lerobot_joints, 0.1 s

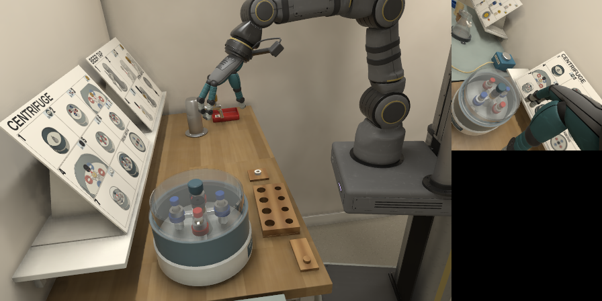R joints -13 5 14 87 7 51 -14, 465 237 305, 1 0 -100, 79 61 1, 79, tips 12 -7 104, 20 85 106, 5 85 105. Torso joints 529. Base. Camera 339 905 563, 17 -87 -47, -99 -15 -9
{"j1.pos": -12.9, "j2.pos": 4.6, "j3.pos": 14.2, "j4.pos": 87.4, "j5.pos": 7.1, "j6.pos": 51.5, "j7.pos": -13.8, "grip.pos": 98, "thumb_x.pos": 12.5, "thumb_y.pos": -6.5, "thumb_z.pos": 104.5, "index_x.pos": 20.4, "index_y.pos": 85.4, "index_z.pos": 105.6, "middle_x.pos": 5.2, "middle_y.pos": 85.2, "middle_z.pos": 105.5, "t1.pos": 529.2, "forward.pos": 0.0, "left.pos": 0.0, "turn_left.pos": 0.0}

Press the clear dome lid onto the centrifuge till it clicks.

{"j1.pos": -10.6, "j2.pos": 0.6, "j3.pos": 12.7, "j4.pos": 91.2, "j5.pos": 10.7, "j6.pos": 52.5, "j7.pos": -18.2, "grip.pos": 100, "thumb_x.pos": 12.5, "thumb_y.pos": -8.8, "thumb_z.pos": 103.6, "index_x.pos": 20.3, "index_y.pos": 87.7, "index_z.pos": 104.7, "middle_x.pos": 5.2, "middle_y.pos": 88.0, "middle_z.pos": 105.4, "t1.pos": 529.2, "forward.pos": 0.0, "left.pos": 0.1, "turn_left.pos": 0.0}
